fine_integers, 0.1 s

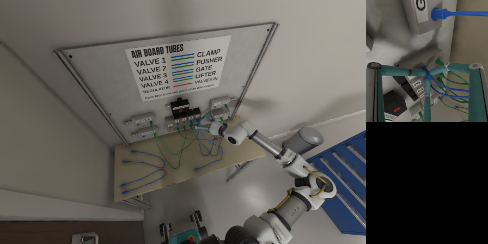R 702 -260 162, 80 41 -43, -60 57 -56, 11, tips 0 -9 167, 11 7 167, -10 7 166. Base. Head -16 53. Camera 216 -31 865, 57 -16 -80, -28 -96 0
70186,-26019,16225,-10937,16988,-1275,1052,0,-894,16688,1142,679,16654,-1037,743,16641,0,0,0,-2873,9296

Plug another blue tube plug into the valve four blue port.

70428,-26145,16446,-10745,16929,-1471,0,0,-494,16188,142,79,16154,-137,143,16141,2,-4,0,-2876,9313
